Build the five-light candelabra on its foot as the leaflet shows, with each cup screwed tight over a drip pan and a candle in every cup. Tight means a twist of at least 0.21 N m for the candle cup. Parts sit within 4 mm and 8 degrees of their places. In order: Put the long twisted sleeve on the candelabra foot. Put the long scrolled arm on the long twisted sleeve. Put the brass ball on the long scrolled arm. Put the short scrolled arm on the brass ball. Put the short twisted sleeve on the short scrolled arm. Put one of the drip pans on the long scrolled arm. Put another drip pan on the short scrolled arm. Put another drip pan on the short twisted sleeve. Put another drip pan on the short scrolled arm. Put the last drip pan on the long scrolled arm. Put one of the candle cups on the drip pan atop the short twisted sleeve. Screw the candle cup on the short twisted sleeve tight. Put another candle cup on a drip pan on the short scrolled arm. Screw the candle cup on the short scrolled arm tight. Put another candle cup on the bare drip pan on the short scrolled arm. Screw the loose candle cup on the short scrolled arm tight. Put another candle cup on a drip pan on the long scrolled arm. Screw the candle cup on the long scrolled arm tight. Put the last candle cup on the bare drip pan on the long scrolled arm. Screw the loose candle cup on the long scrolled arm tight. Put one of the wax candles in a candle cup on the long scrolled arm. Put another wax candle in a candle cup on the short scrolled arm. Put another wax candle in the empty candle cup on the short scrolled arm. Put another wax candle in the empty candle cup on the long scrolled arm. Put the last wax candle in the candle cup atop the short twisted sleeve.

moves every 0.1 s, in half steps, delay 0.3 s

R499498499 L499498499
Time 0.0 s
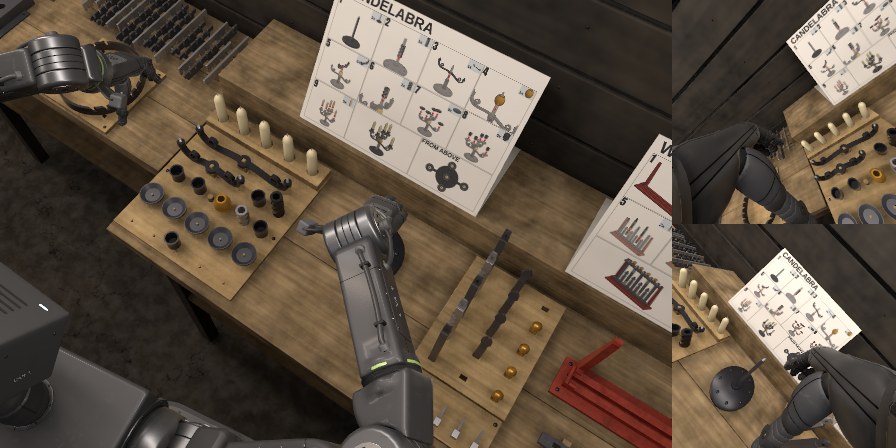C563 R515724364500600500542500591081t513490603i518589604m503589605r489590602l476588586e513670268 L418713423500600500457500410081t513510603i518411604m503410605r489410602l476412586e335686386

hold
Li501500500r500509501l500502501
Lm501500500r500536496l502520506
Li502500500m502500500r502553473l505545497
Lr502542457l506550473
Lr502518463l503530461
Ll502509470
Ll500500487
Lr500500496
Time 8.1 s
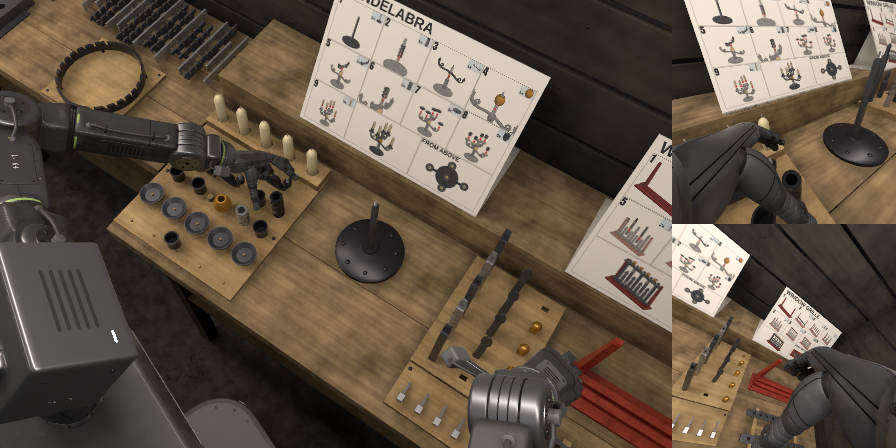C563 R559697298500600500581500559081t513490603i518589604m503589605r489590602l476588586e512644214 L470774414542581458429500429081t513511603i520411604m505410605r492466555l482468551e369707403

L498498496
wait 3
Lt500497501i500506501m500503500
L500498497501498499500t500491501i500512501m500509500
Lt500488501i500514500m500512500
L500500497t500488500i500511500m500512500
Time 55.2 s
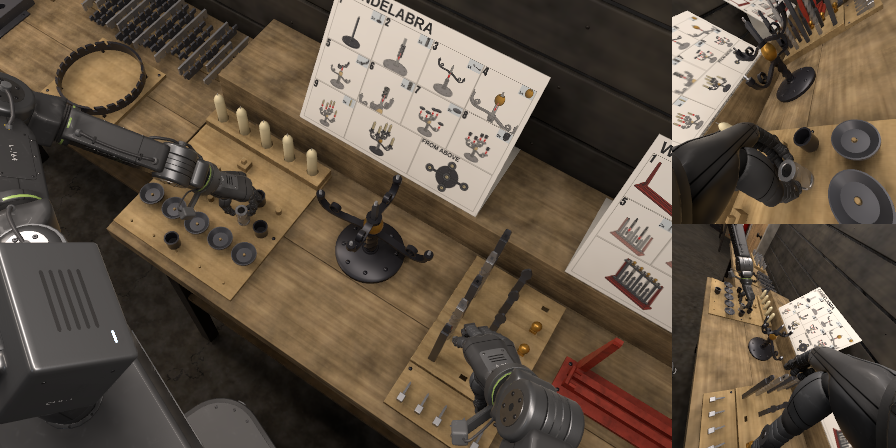C563 R546715306500600500482500598081t513490603i518589604m503589605r489590602l476588586e526665215 L453785408500600500401500484021t513478605i520445606m505445605r491466555l482467550e369698404

Li498515495m499513495l501500498
Lt502483495i498512497m500509497r500500498
Lt502485496i498511497m500507498r500500498l500500498
Lt502487496i498509497m500505498r500500498l500500498
L499488499t502490498i498507498m500503499r500500498
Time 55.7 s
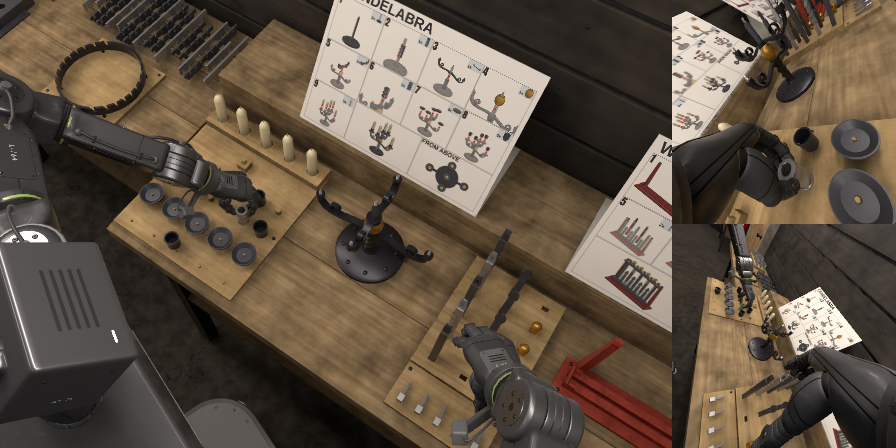C563 R546715306500600500482500598081t513490603i518589604m503589605r489590602l476588586e526665215 L453785408500600500401500485017t512476604i521446606m505447605r491466552l483467547e369698404

L500466500t502493498i498506498m500502499r500499498l500499498
L505442497r500499498
L517422493i499506498
L538414488t501489497i499507498m500503499r500499499l500499499
L564410482t501484495i499509497m500505498
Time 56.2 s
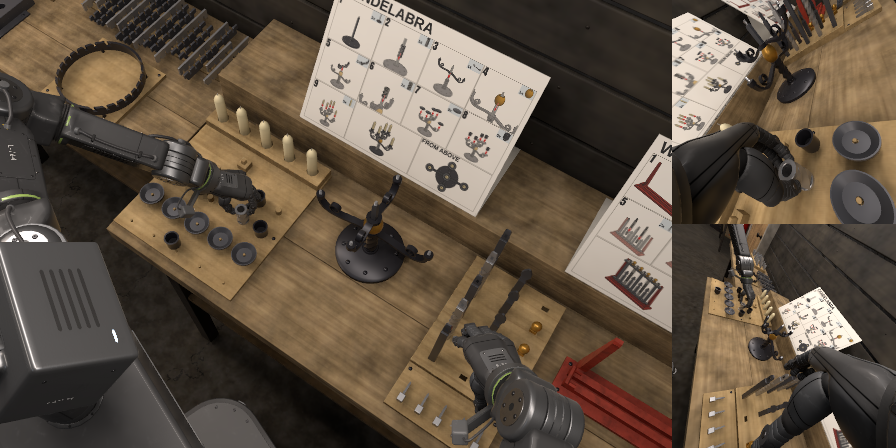C563 R546715306500600500482500598081t513490603i518589604m503589605r489590602l476588586e526665215 L453781409500600500401500485019t513478604i520446606m505447605r492466549l482466544e367697403

L585410476t502480494i498511497m500507498r500499499
L597412471m500507497r500499499e577480534
L603416471500498500500t502482494i498512496e593476534
L606420471t502484495e600470529
L607424469t501486496i499511497m500506498e604472525
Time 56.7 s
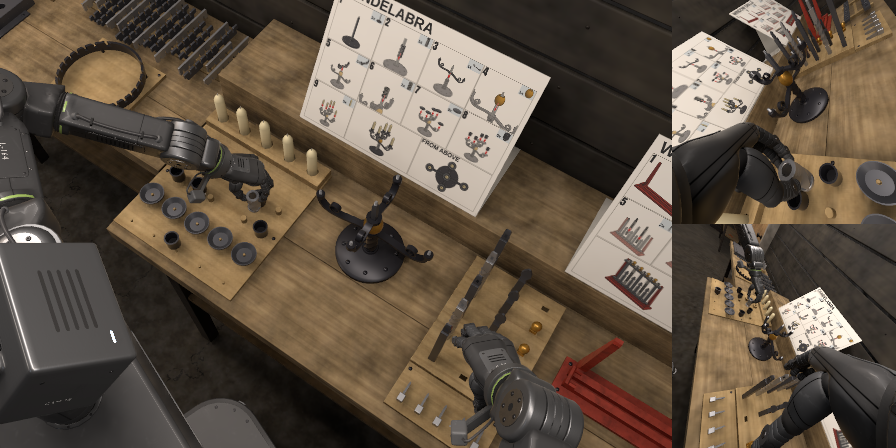C563 R546715306500600500482500598081t513490603i518589604m503589605r489590602l476588586e526665215 L465763405500600500401500485017t513476604i520446606m505447605r492465548l482465543e373694407

L609426468m500505498e610468517
L609428468t501487496i498509497e611466510
L610430469500498497500t501488497m500504498
L610432469t502489497i498508497
L613438469
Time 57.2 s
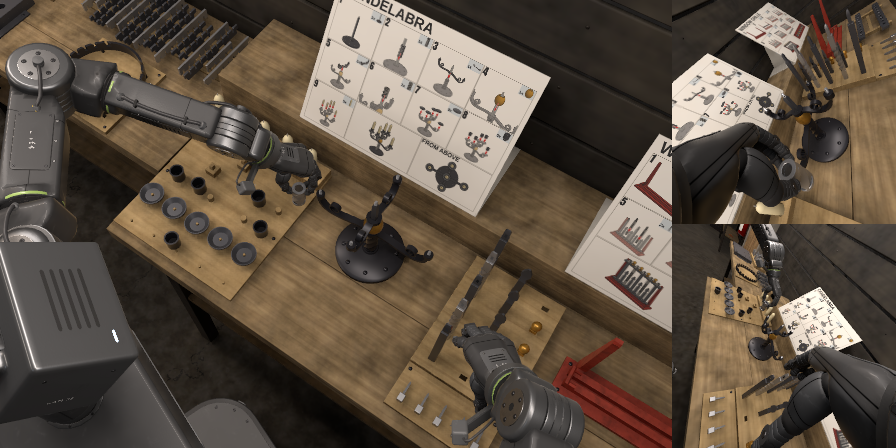C563 R546715306500600500482500598081t513490603i518589604m503589605r489590602l476588586e526665215 L489746399499600500401499484017t513476604i521446606m505447605r492464547l482465543e396687411

L605448472t502487496
L588464476t502485495i498510497m500505498
L560478484t502483495i498511497m500506498
L532490491
hold
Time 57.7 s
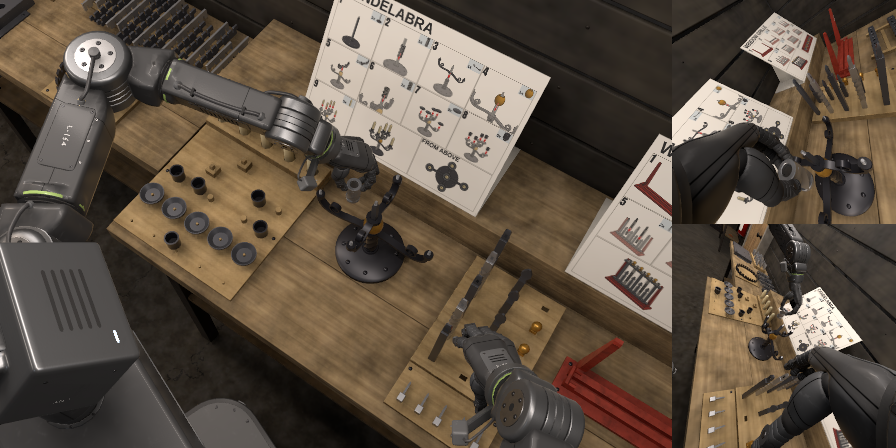C563 R547715306500600500482500598081t513490603i518589604m503589605r489590602l476588586e526665215 L513733393500600499401500483018t513477604i520446605m505447605r492464547l482465543e419682409

Lt501484495
hold
Lt501486496
Li499510497m501505498
Lt501487496
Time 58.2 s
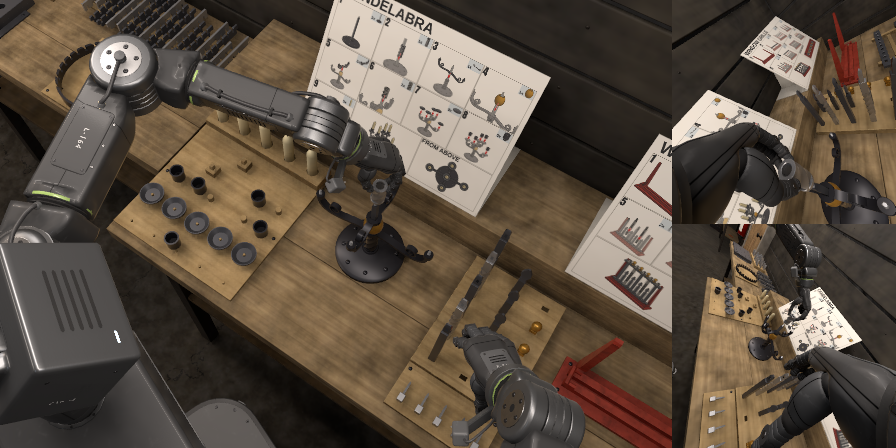C563 R546715306500600500482500598081t513490603i518589604m503589605r489590602l476588586e526665214 L519731391500600500401500483017t513476604i520446606m505447605r492464547l482465543e424681408

L496498502
hold
Lt501488497m500504499
Li498509497
Lt502488497
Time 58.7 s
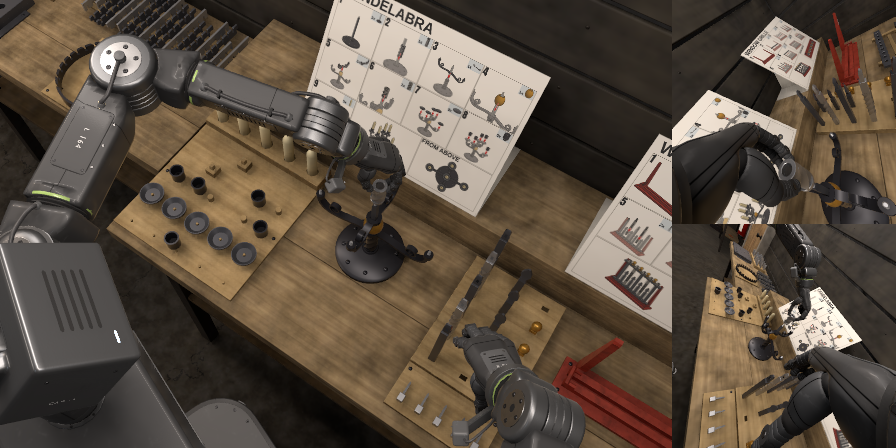C563 R547715306500600500482500598081t513490603i518589604m503589605r489590602l476588586e526665214 L519731391500600500401500483018t513477604i521446606m506447605r492464547l482465543e423682408

hold
L499500499
L497504500500500497500t502489497i498508497
L496508502500500494500e496502502
L493510502501500493500t502488497
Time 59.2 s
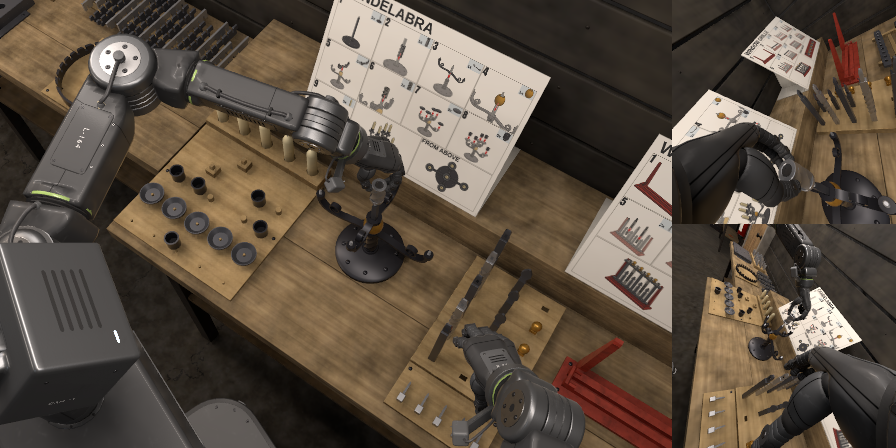C563 R547715306500600500482500598081t513490603i518589604m503589605r489590602l476588586e526665214 L519732391501600500401500483018t513477604i520446606m506447605r492464547l482465543e423682408

L494512500t501486496
L496512499t501485496i499509498m500505498
L499512499
L499512499i498510497
L497514500t502487496
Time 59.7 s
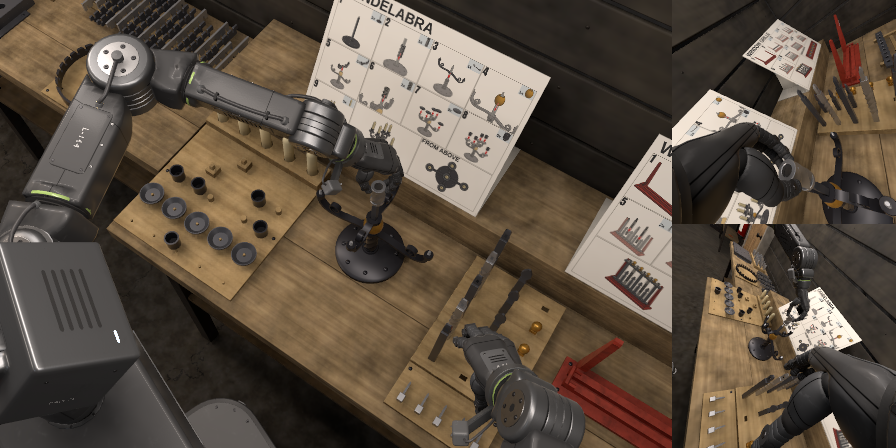C563 R547715306500600500482500598081t513490603i518589604m503589605r489590602l476588586e526665214 L519734392504600500402504483018t513477604i520446605m506447605r492464547l482465543e422682408

L497514500t502488497i498509497m500504498
L497512500t501489497
L497512500
L497512500t501487496
hold
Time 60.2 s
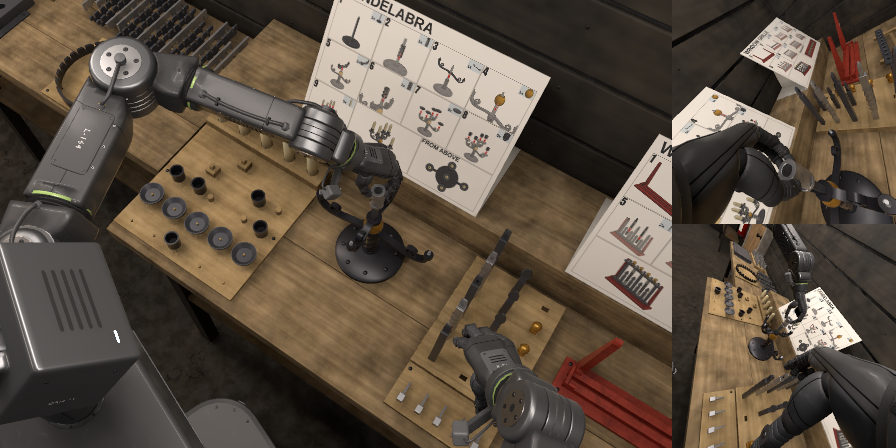C563 R547715306500600500482500598081t513490603i518589604m503589605r489590602l476588586e526665215 L519737392504600500402504483018t514477604i520446606m506447605r492464547l482465543e422684408

hold
Lt502485496m499505498
Lt502484495i498510497
hold
L499500499
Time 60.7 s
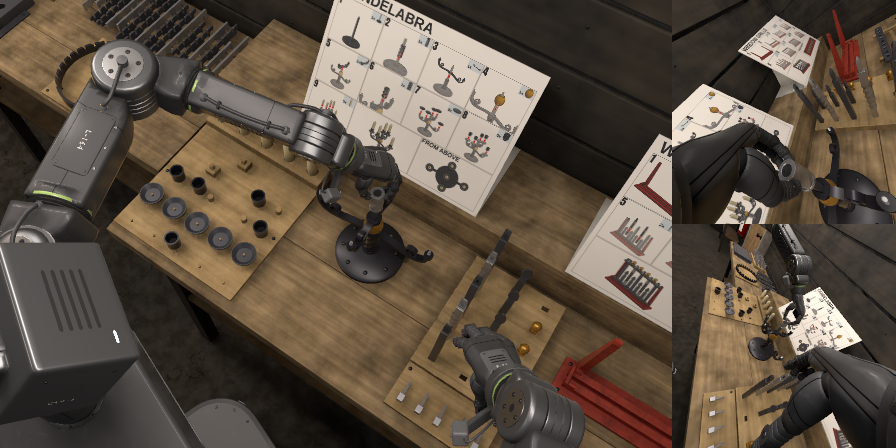C563 R547715306500600500482500598081t513490603i518589604m503589605r489590602l476588586e526665215 L519739392504600500402504483018t513477604i520446606m506447605r492464547l482465543e422685408

L499514499
L499534499
L497548500t501486496
L497552500
L499538499
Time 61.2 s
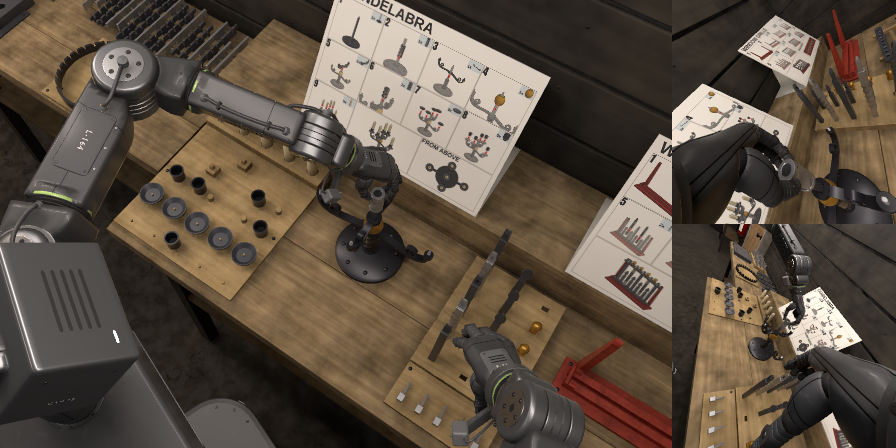C563 R547715306500600500482500598081t513490603i518589604m503589605r489590602l476588586e526665215 L519741392504600500402504483017t514477604i520446606m505447605r492464547l482465543e423686408

L499520499
hold
hold
hold
Lt500492498i499506498m500502499
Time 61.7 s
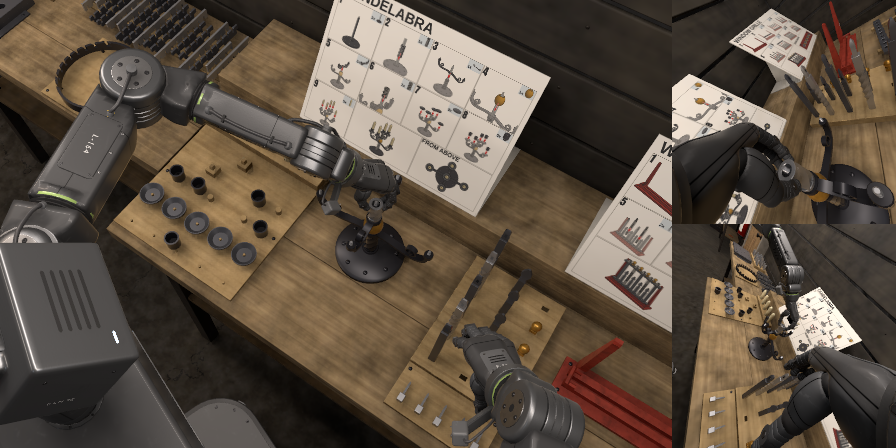C563 R547715306500600500482500598081t513490603i518589604m503589605r489590602l476588586e526665215 L519749392504600500402504483018t513477604i520447606m505448605r492464547l482465543e423690408

L497500500500498500500t500499500i500501500m500501500
Lt500501500i500499500m500499500
L497496500t500501500i500498500m500498500e504492498
L496476499500498500500t500501500i500498500m500498500
L490452499t500499500i500501500m500500499
L460438497500496500500t500504500i500496500m500495500
L425442495500494500500t500503499m500497500r500500501l500500501
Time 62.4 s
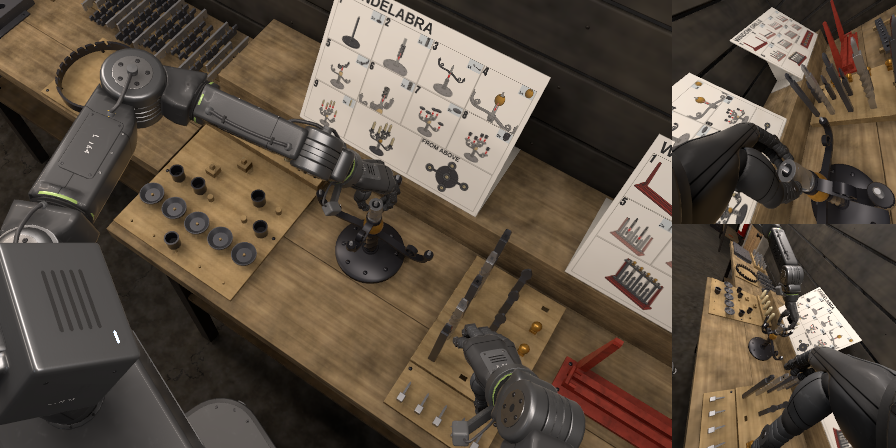C563 R547715306500600500482500598081t513490603i518589604m503589605r489590602l476588586e526665215 L519748392504600500402504482023t513480604i520444606m505445605r492464547l482465543e423689408

L395474492499492501500t500508500i500491500m500491501r500503503l500501503
L378512490499492501500t500502500i500498499m500497500r500502505l501502504e400504513
L375544490499492504500t500506500i500494499m501493500r500501503l501501504
L376562489499492504500t500502500i500498500m501497500r500500502l500500503
L379574489499492504500t500507500i500493500m500492500r500500502l500500502
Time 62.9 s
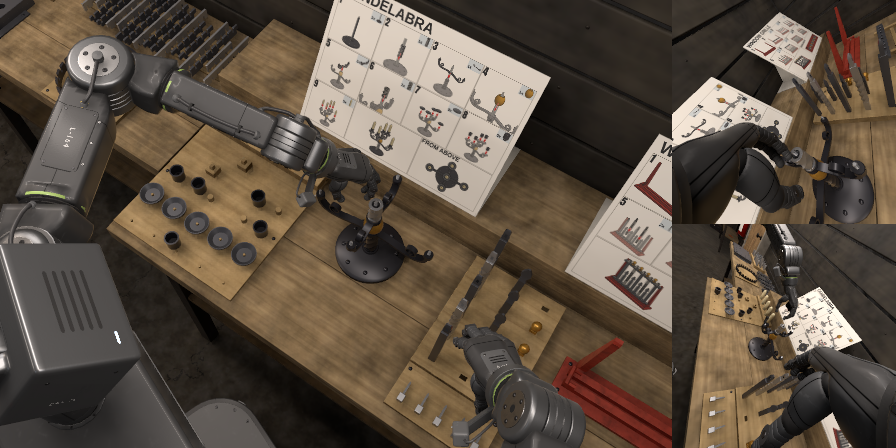C563 R546715306499600500482499598081t513490603i518589604m503589605r489590602l476588586e526665214 L503740391504600500403504477035t513485604i520437606m505438605r492466550l482466546e408686411

L382580489499492504500t500503500i500498500m500497500
L385586488500492503500t500507500i500493500m500493500r500500502l500500501
L390590488500492503500t500511500i500489500m500490500r500500502l500500501
L395594489500492503500t500509500m500490500
L400596489499494504500
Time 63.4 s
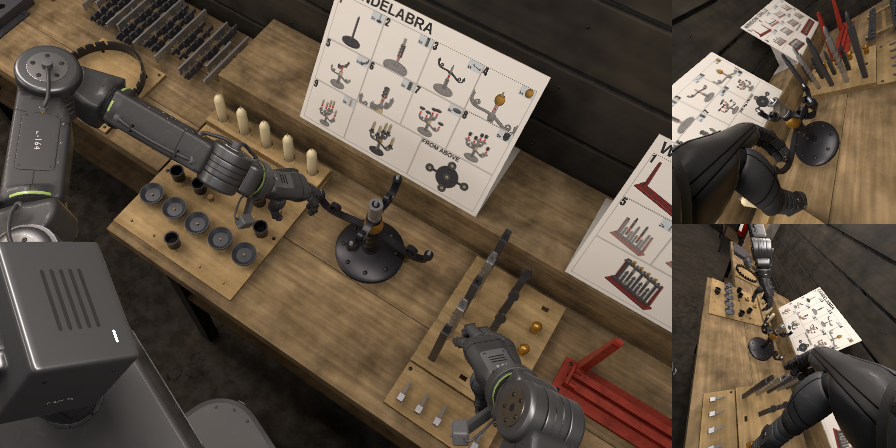C563 R547715306499600500482499598081t513490603i518589604m503589605r489590602l476588586e526665215 L477756389502600500404502471048t513492604i520431605m505431605r492466554l482467549e386693410

L413602492497494503500
L430602494499496501500
L454596497
L479582497e522524506
L493552496e525514508
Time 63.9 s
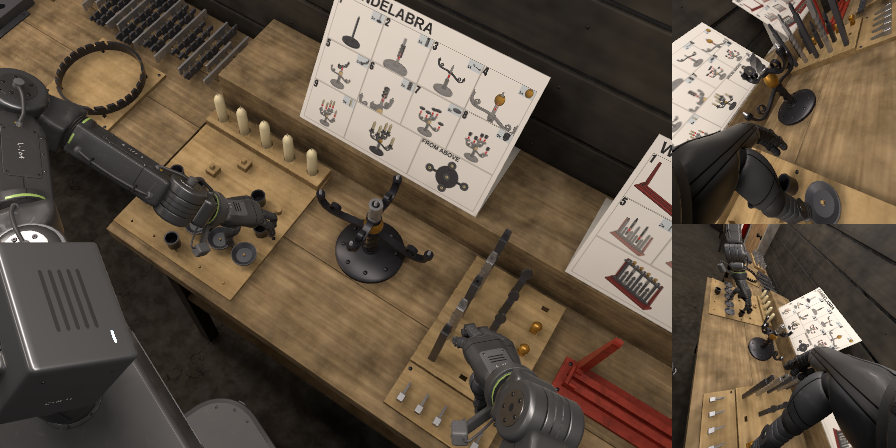C563 R546715306500600500482500598081t513490603i518589604m503589605r489590602l476588586e526665215 L457778388501600500406501466067t513501604i520421605m505421605r492466555l482467550e373700406

L497524497
hold
hold
hold
hold
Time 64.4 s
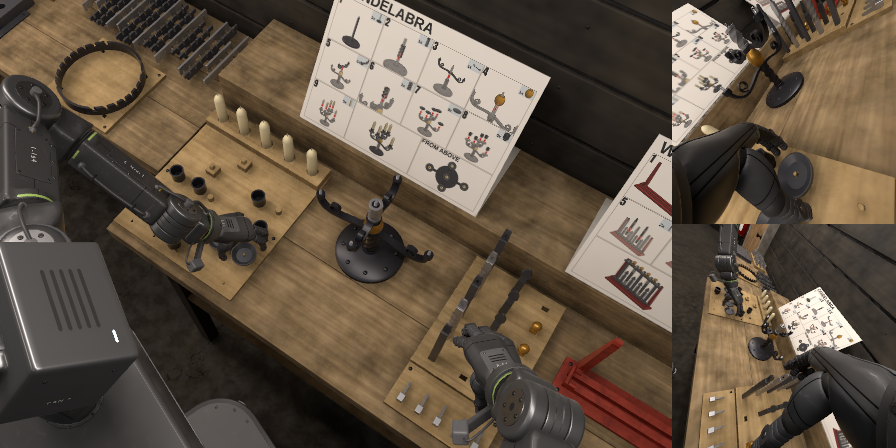C563 R547715306500600500482500598081t513490603i518589604m503589605r489590602l476588586e526665215 L454789387500600500406500466067t513501604i520421605m505421605r492466555l482467550e376703407

hold
L501500499
L501498499
hold
hold
hold
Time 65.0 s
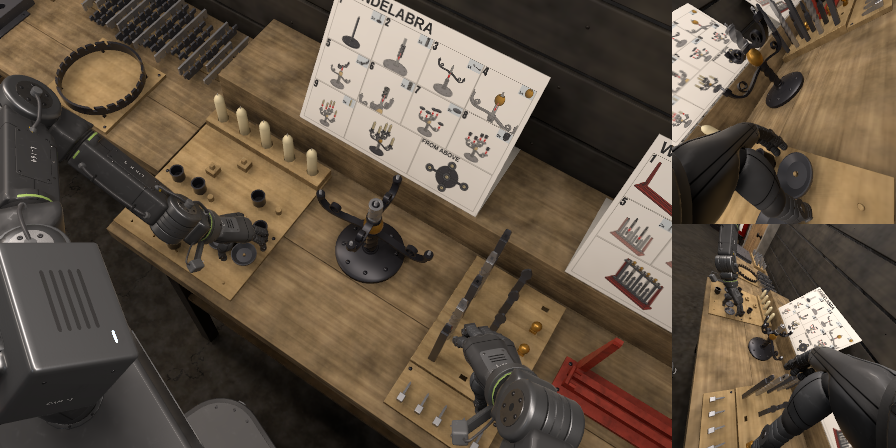C563 R546715306500600500482500598081t513490603i518589604m503589605r489590602l476588586e526665215 L455789387500600500406500466067t513501604i520421605m505421605r492466555l482467550e376703407

L499504499
L500508497t500496500i500503500m500503500
L500508497t500494500i500505500m500505500
Lt500491500i500507500m500507500
Lt500494500i500510500m500511500
L499500499500502500500t500495500i500505500m500505500
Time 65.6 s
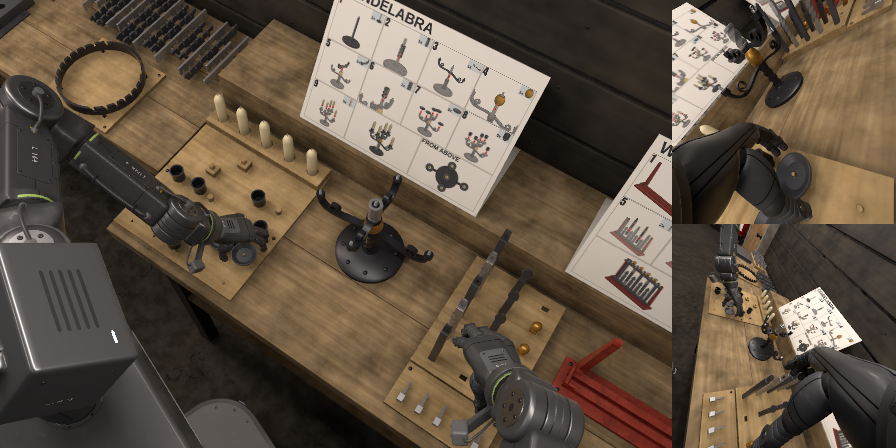C563 R546715306500600500482500598081t513490603i518589604m503589605r489590602l476588586e526665215 L455790387500600500406500466061t513497604i520424605m505424605r492466555l482467550e377703407

Lt500495500i500505500m500505500
Li500501500m500501500
Lt500488499i500505499m500505499r500499498l500500499
Lt501480498i499509499m500508498r500500497l501500498
Lt501480497m500509498
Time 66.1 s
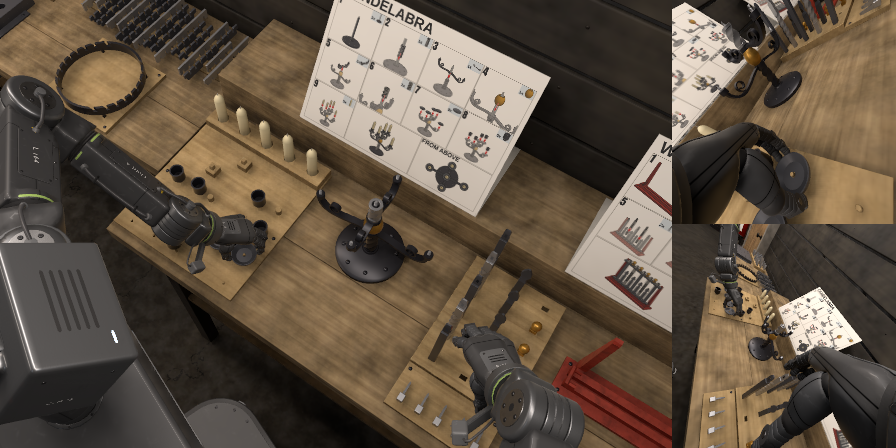C563 R546715306500600500482500598081t513490603i518589604m503589605r489590602l476588586e526665215 L455790387500600500406500467048t513492604i520432605m505431605r492466555l482467550e377703407

Lt502479497i499511499m500511498r500500498l501500498
Lr500500498l500500498
L499498499r500500498
L499492499r500500498l500500498
L499484499
L499466499m499510498r500500498l500499498
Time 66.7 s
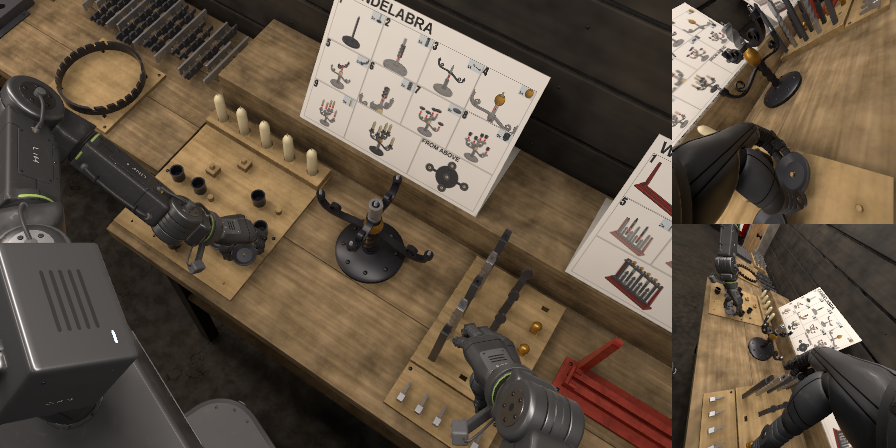C563 R546715306500600500482500598081t513490603i518589604m503589605r489590602l476588586e526665215 L455790387500600500406500467045t513490604i520433605m506432605r492466551l482467546e377703407

L501448499
L508424497500498500500
L520406496500494500500r500499499l500499499
L539394495500492500500
L558392492500492500500
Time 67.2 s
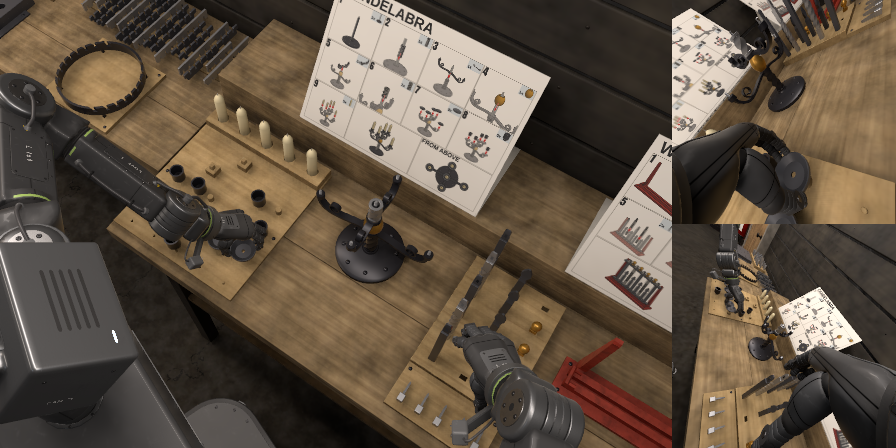C563 R546715306500600500482500598081t513490603i518589604m503589605r489590602l476588586e526665215 L455781387500600500406500467045t513490605i520433605m505432605r492466548l482466544e373700406

L576398490500492500500
L589406490501492501500t501479497r499499499e592472528
L597416490501492501500e609466527
L603422490500492500500
L610430488501490499500
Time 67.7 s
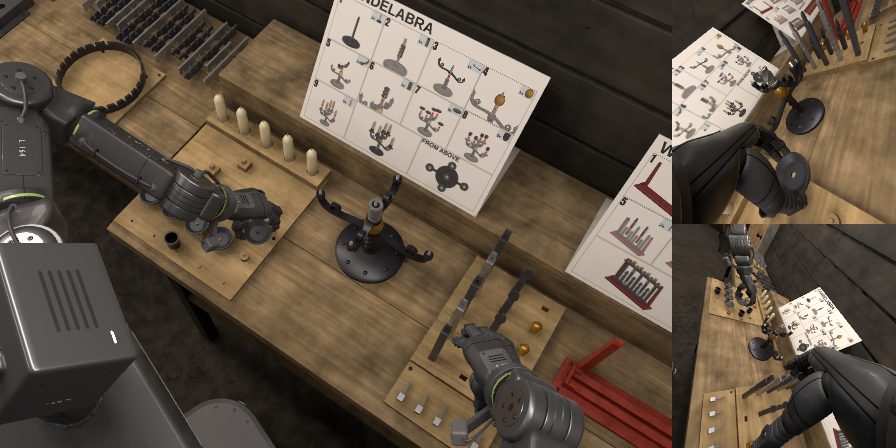C563 R546715306500600500482500598081t513490603i518589604m503589605r489590602l476588586e526665215 L471757386500600500408500460045t513490605i520433605m505432605r492465547l482465543e381695409

L613436488501490499500
L618444487501490499500
L620450489501492499500e624470484
L623458488501492499500
L624468487501492499500
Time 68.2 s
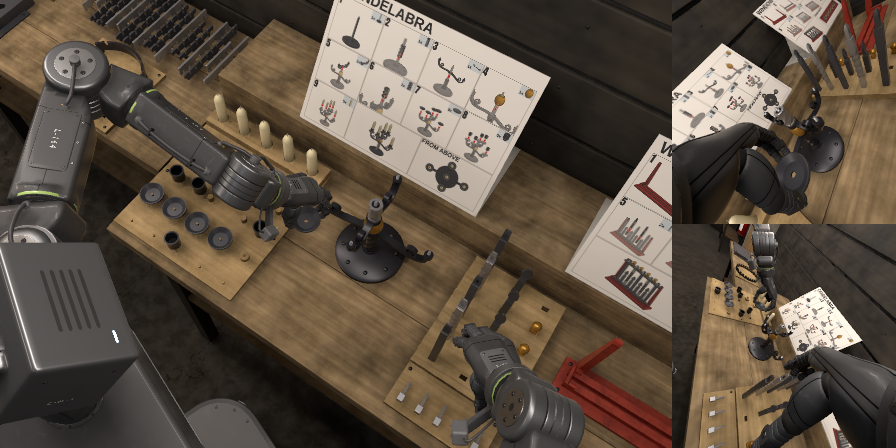C563 R547715306500600500482500598081t513490603i518589604m503589605r489590602l476588586e526665215 L493744384499600500411500454045t513490605i520433605m505432605r491465547l482465543e408688411

L624480487500490497500
L625492488500490497500
L624510490500490497500e610510445
L621526490503490497500
L609554492503492497500
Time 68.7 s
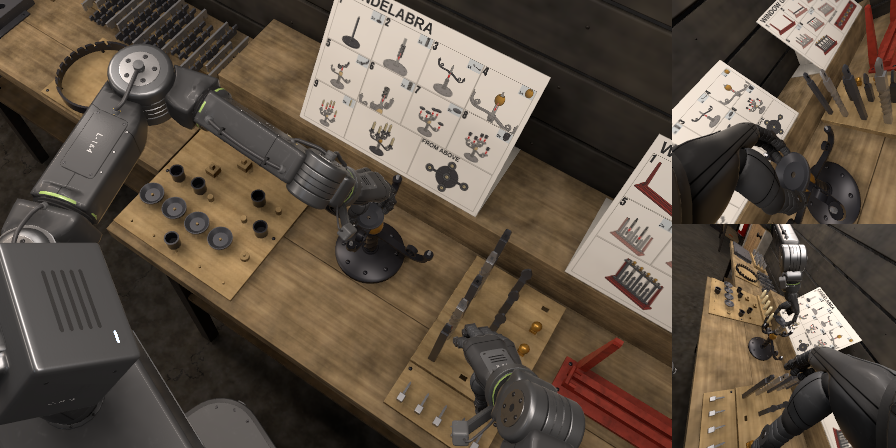C563 R547715306500600500482500598081t513490603i518589604m503589605r489590602l476588586e526665215 L524738380499600500415499448045t513490605i520433605m505432605r491465547l482465543e434685404

L592576493503492497500
L561586495
L531580498
L510556501
Lt500479496m500510498r500499500
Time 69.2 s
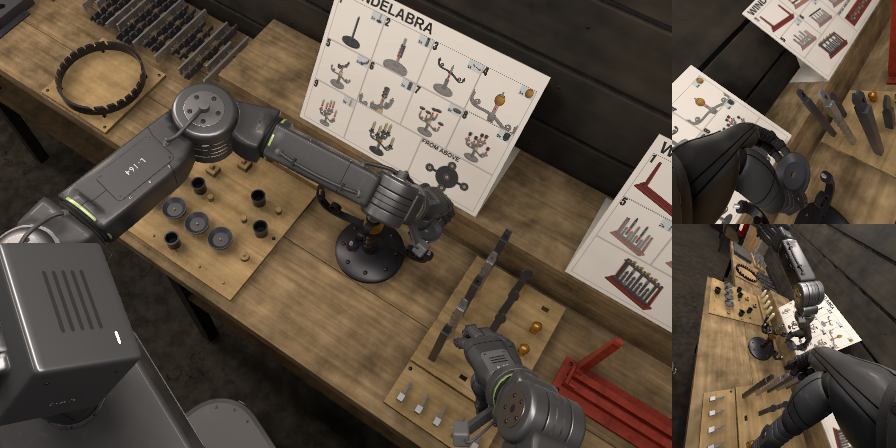C563 R547715306500600500482500598081t513490603i518589604m503589605r489590602l476588586e526665214 L545752378499600500418499443045t513490605i520433605m505432605r491465547l482465543e454693390

hold
hold
hold
hold
hold
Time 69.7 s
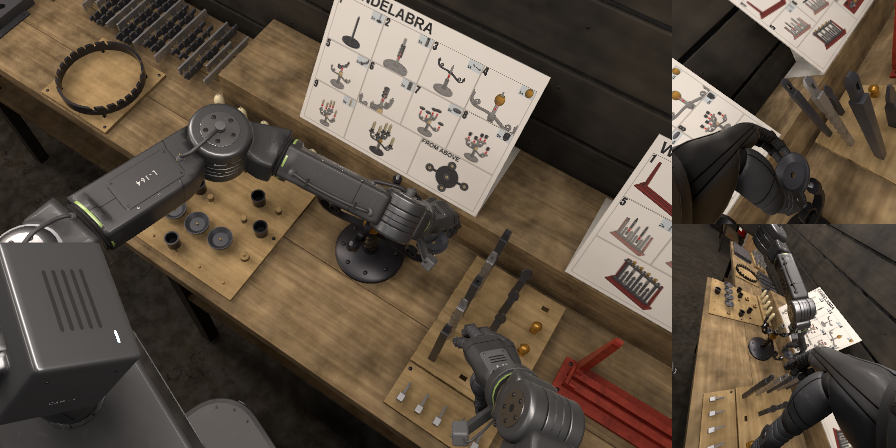C563 R547715306500600500482500598081t513490603i518589604m503589605r489590602l476588586e526665214 L546757378500600501418500443045t512490604i520433605m505432605r491464547l482465543e456697389

L495498503
L493498502
hold
Lt501480497i499510499
hold
hold
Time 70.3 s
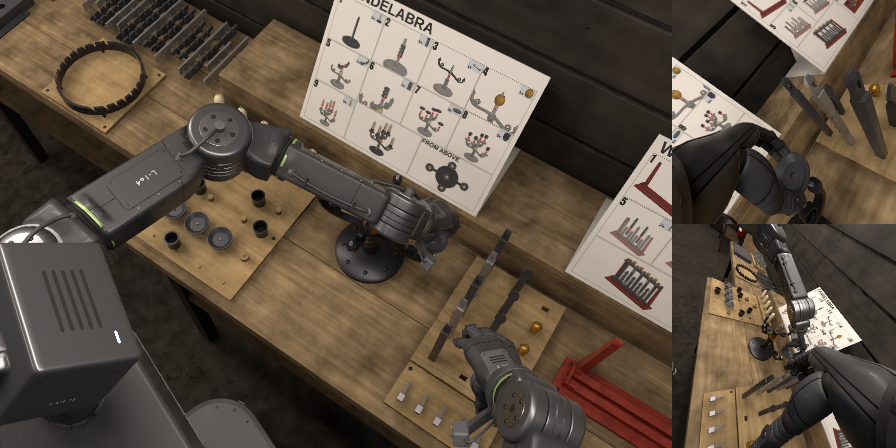C563 R547715306500600500482499598081t513490603i518589604m503589605r489590602l476588586e526665214 L545757379500600501418500443045t512490604i520432605m505432605r491464547l482465543e455697389

L496500499
L494500495499500499500e505496497
L492500491
L494500489
L494502489
L494504489
L494506489499500499500
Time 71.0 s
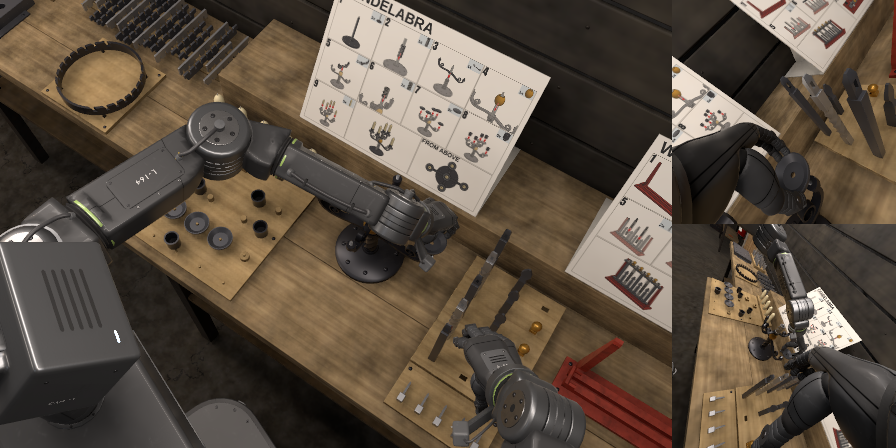C563 R547715306499600500482500598081t513490603i518589604m503589605r489590602l476588586e526664214 L545757377500600500418500443045t512490604i520433605m505432605r491464547l482465543e455696389

L494508492
L494510495t502480497
L496512499
L496512499
L497512500
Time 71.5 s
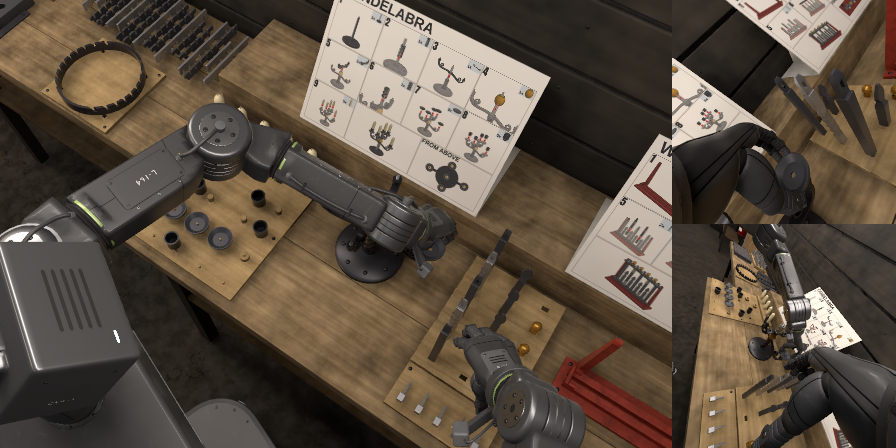C563 R547715306499600500482499598081t513490603i518589604m503589605r489590602l476588586e526664214 L544759375501600500418500443045t512490604i520433605m505432605r491464547l482465543e455697389

L497512500
L497510500
L497506500
hold
hold
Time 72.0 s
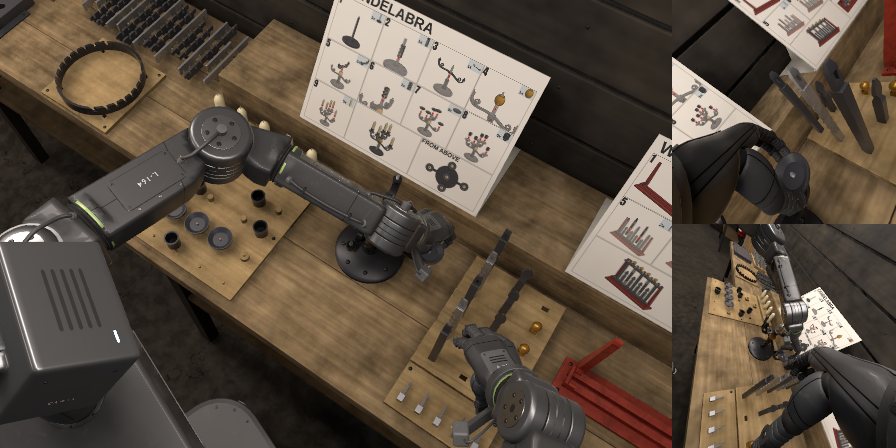C563 R547715306500600500482499598081t513490603i518589604m503589605r489590602l476588586e526664214 L544762375501600500418500443045t513490604i520432605m505432605r491464547l482465543e456699388

Lt502482497i499509499m500509498
L497500500500498500500t501492499i500504499m500504499
Lt500501500i500499500m500499500
L497494500
L497472500t500501500i500498500m500498500
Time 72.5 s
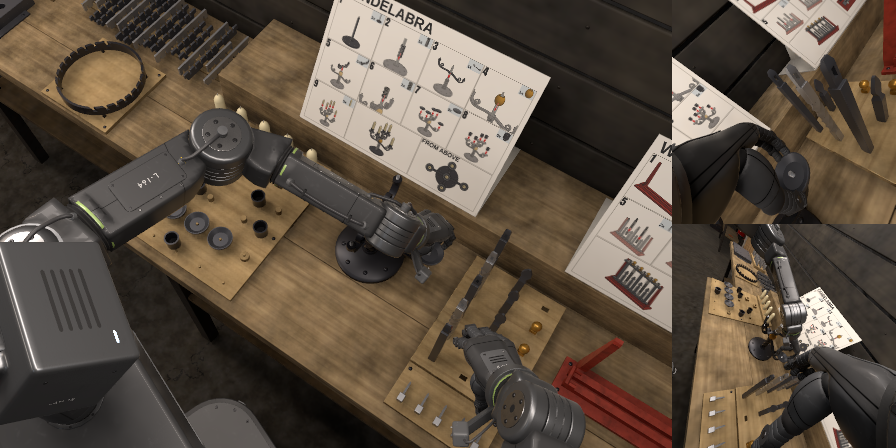C563 R547715306500600500482499598081t513490603i518589604m503589605r489590602l476588586e526664214 L544763375501600500418500442047t513491604i520432605m505432605r491464547l482465543e456699388

L493442502t500501500i500498500m500498500
Re500500506 L482410503t500503500i500496500m500496500e487450518
L469388505i500497500m500497500r500500503l500500502e475434526
L445386508t500507500i500493500m500493500r500501503l500502504
L421396513r500502506l500501503e440426543
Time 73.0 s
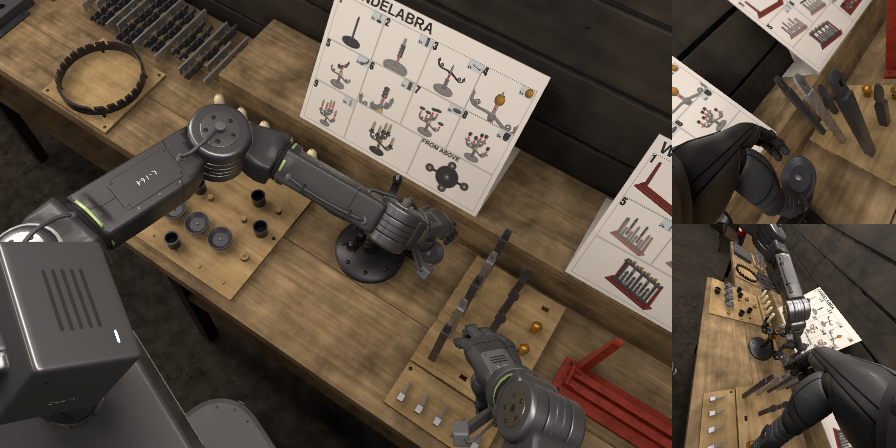C563 R547715306499600500482500598081t513490603i518589604m503589605r489590602l476588586e526664215 L544755375501600500419501442052t513493604i520429605m505429605r491464547l482465543e454695390

L395426519r500501503l501501504e421432550
L377458524i500498500m500498500r500499503l501501503e404452554
L367492526r500500502e391482556
L364514529l500500501e388502551
L367530529l500500501e385516545
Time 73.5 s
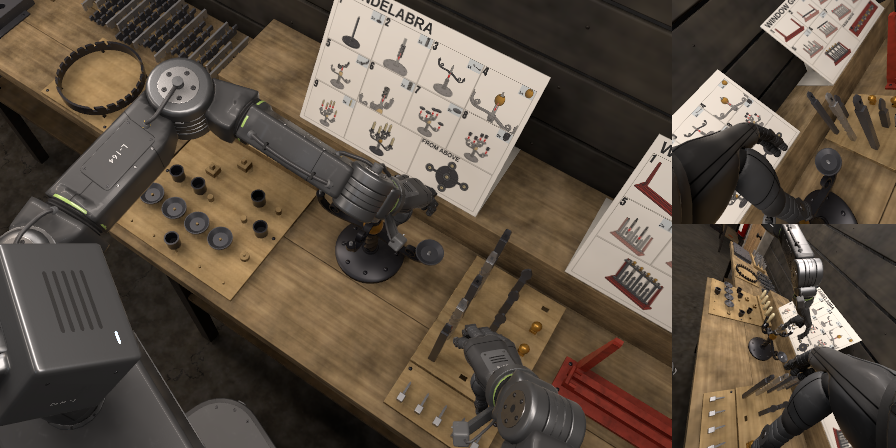C563 R547715306499600500482499598081t513490603i518589604m503589605r489590602l476588586e526664215 L524735379502600500418502442066t513500604i520421605m505422605r492465553l482467549e440681400

L368542528r500501501e385524537
L371552525e388528527
L372558523
L377564522
L377568522500500503500
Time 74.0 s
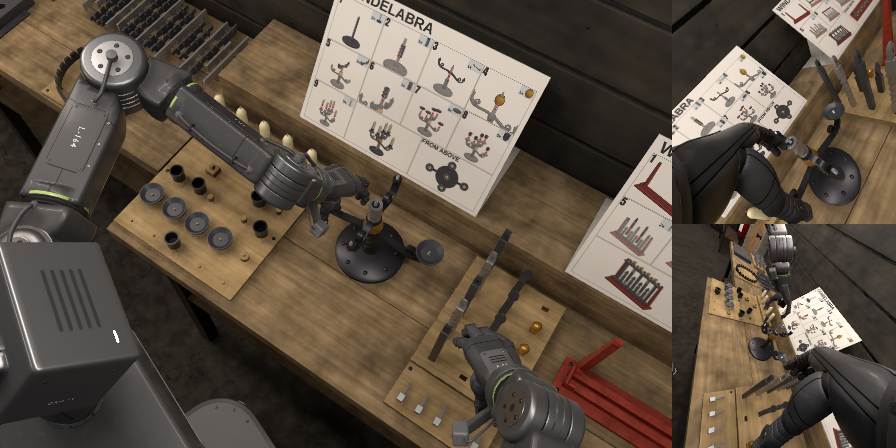C563 R547715306499600500482499598081t513490603i518589604m503589605r489590602l476588586e526664215 L498742385502600500418501442067t513500604i520421605m505421605r492466555l482467550e414683410

L379570521
L382572521
L386574520
L388578518
L392582516
